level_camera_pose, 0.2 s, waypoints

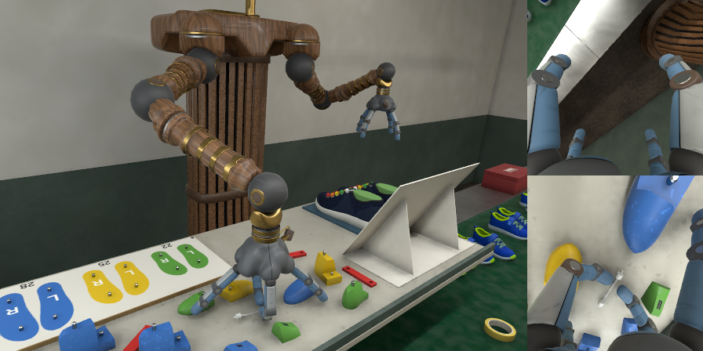R 20 552 729, 0 100 0, 22 0 -97, 17, tips 0 -18 163, 145 0 158, 0 18 163, -146 0 157. L 559 337 1799, 0 100 0, -79 0 -62, 195, tips 0 110 179, 110 0 179, 0 -110 179, -110 0 179. Base. Camera 557, 1 31 95, 100 -4 0
R505638432500600500522500403017t500500500i500500500m500500500r500500500 L640584700500600500421500438195t500500500i500500500m500500500r500500500 B500500500

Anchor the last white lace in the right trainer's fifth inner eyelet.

R505639432500600500523500403017m500501500
